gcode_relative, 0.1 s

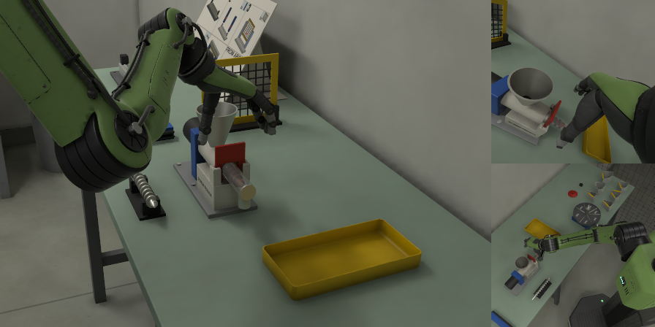R 452 -386 173, 6 -6 -100, 67 -74 8, 96, tips 15 -12 123, 21 106 124, 4 106 125, -13 107 122. Camera -498 -746 615, 84 30 -45, 34 -94 1

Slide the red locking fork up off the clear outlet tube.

G91 G1 X3.6 Y3.9 Z-0.9 A0.8 B1.2 C0.3 S96.0
